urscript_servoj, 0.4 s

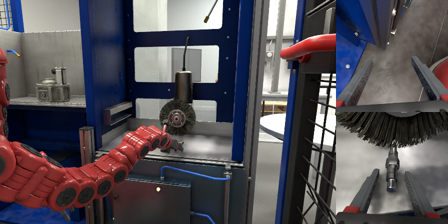R joints -8 16 -8 18 9 -21 158, 795 115 570, 72 50 -49, 57 -82 1, 52. L joints 84 -4 -28 29 145 38 -118, 341 346 255, 40 -27 -88, -33 -93 14, 80. Torso joints 266. Camera 242 -698 929, 52 83 -18, 85 -53 0
servoj([-0.1360, 0.2708, -0.1322, 0.3201, 0.1643, -0.3672, 2.7656]) # right
rq_move(88) # right
servoj([1.4709, -0.0712, -0.4956, 0.5018, 2.5312, 0.6596, -2.0555]) # left
rq_move(0) # left
set_torso([0.266])

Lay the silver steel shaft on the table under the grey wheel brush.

servoj([-0.1330, 0.2302, -0.1368, 0.4072, 0.1523, -0.4450, 2.7696]) # right
rq_move(0) # right
